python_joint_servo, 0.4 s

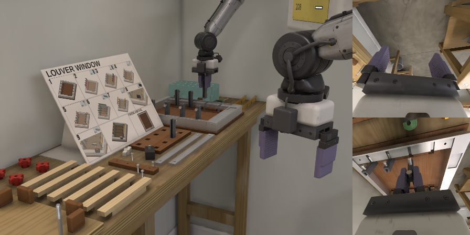R joints 8 99 -61 106 83 -37 -42, 247 -589 120, 0 0 -100, -83 55 0, 14. L joints 36 92 -70 136 65 -66 85, 267 403 198, 0 0 -100, -58 82 0, 94. Torso joints 586. Base. Camera 527 1003 453, -10 -95 -28, -99 10 0
right.servo_j([0.140, 1.721, -1.059, 1.857, 1.442, -0.650, -0.733])
right.gripper.move(0.014)
left.servo_j([0.624, 1.603, -1.220, 2.380, 1.133, -1.153, 1.492])
left.gripper.move(0.094)
torso.move(0.586)
base.move(0.000, 0.000, 0.000)

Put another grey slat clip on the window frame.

right.servo_j([0.130, 1.681, -1.063, 1.829, 1.407, -0.644, -0.716])
right.gripper.move(0.009)
